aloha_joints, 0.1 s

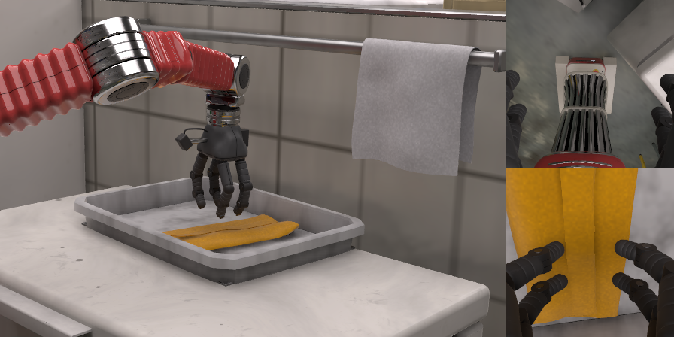R joints 5 113 -16 72 -59 78 123, 397 -717 59, 4 2 -100, 84 54 5, 46, tips 18 -31 147, 18 31 147, -18 31 147, -18 -31 146. L joints 116 11 -77 89 -73 106 -8, 471 -22 183, 0 0 -100, 0 -100 0, 126, tips 18 74 147, 18 -74 147, -18 -74 147, -18 74 147. Torso joints 296. Camera -1071 -711 455, 97 -4 -22, -4 -100 2
[2.027, 0.196, -1.339, 1.549, -1.275, 1.855, -0.141, 1.00, 0.018, 0.074, 0.147, 0.018, -0.074, 0.147, -0.018, -0.074, 0.147, -0.018, 0.074, 0.147, 0.094, 1.980, -0.285, 1.258, -1.024, 1.357, 2.150, 0.37, 0.018, -0.031, 0.147, 0.018, 0.031, 0.147, -0.018, 0.031, 0.147, -0.018, -0.031, 0.146, 0.296]

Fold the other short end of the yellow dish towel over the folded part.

[2.027, 0.197, -1.339, 1.550, -1.276, 1.855, -0.141, 1.00, 0.018, 0.074, 0.147, 0.018, -0.074, 0.147, -0.018, -0.074, 0.147, -0.018, 0.074, 0.147, 0.313, 1.931, -0.445, 1.259, -0.982, 1.334, 2.085, 0.37, 0.018, -0.031, 0.147, 0.018, 0.031, 0.147, -0.018, 0.031, 0.147, -0.018, -0.032, 0.146, 0.296]
